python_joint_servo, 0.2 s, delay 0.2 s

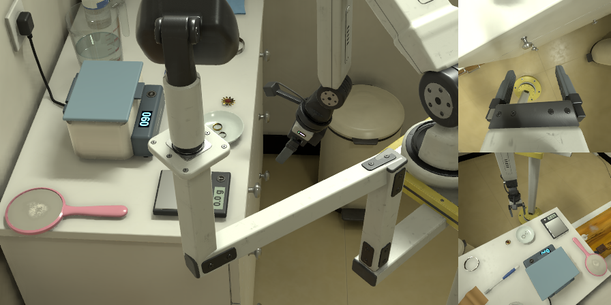R joints 8 56 130 -33 -31 -3, 453 6 202, 39 23 -89, 47 -88 -3, 68. Camera -299 753 1239, 56 -44 -71, -65 -76 -4
arm.servo_j([0.139, 0.970, 2.268, -0.581, -0.548, -0.058])
arm.gripper.move(0.068)

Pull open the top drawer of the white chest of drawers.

arm.servo_j([0.223, 1.180, 2.161, -0.733, -0.769, -0.152])
